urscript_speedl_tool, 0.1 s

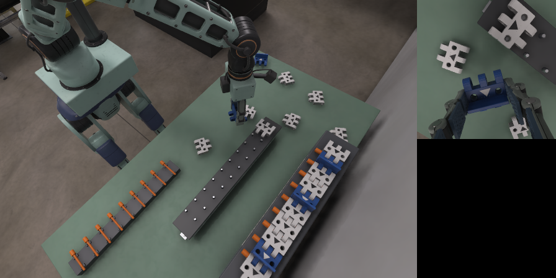R 49 604 416, 0 100 0, 19 0 -98, 55. Base. Camera 708, -7 88 47, 100 8 0

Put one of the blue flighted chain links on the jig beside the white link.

speedl(in_tool([0.042, 0.156, -0.040, -0.03, 0.01, -1.44]), a=5)
rq_move(173)
set_base([0.000, 0.000, 0.00])
